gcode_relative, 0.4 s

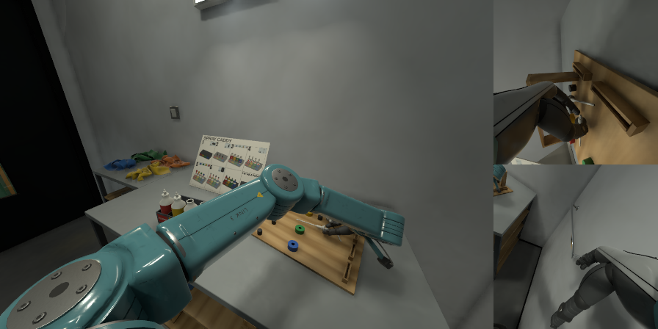R 333 -413 311, 0 0 -100, 100 0 0, 96, tips 15 -12 123, 21 106 124, 4 106 125. L 688 303 27, -20 68 -71, -96 -29 0, 11, tips 15 -28 124, 15 -66 125, 6 -43 74. Base. Head 55 21. Camera 178 77 452, 53 77 -35, 82 -57 0

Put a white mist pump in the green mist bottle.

T2 G91 G1 X-0.2 Y0.2 Z-0.5 A0.0 B0.0 C0.0 S5.2
T2 M100 (thumb) 0.0 -4.7 -0.3
T2 M100 (index) 0.1 5.9 0.3
